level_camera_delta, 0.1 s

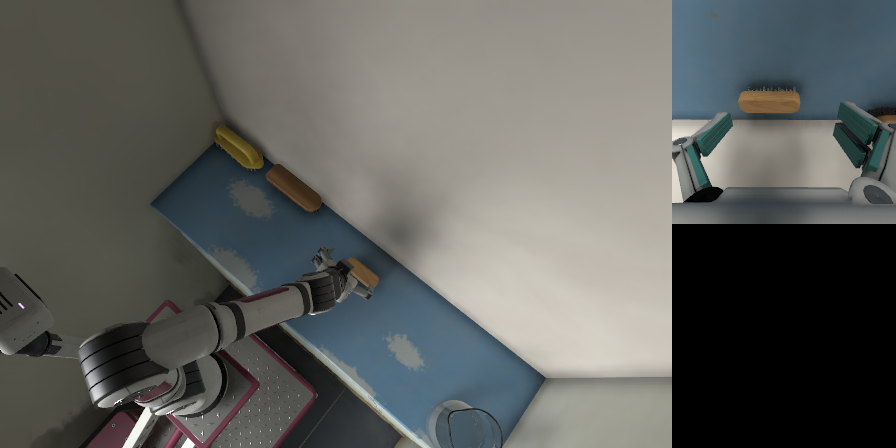R 47 1078 249, 30 88 37, -78 -1 63, 120. Camera 1151, 1 95 32, 100 -1 0

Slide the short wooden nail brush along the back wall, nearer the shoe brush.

R520501484500502499500
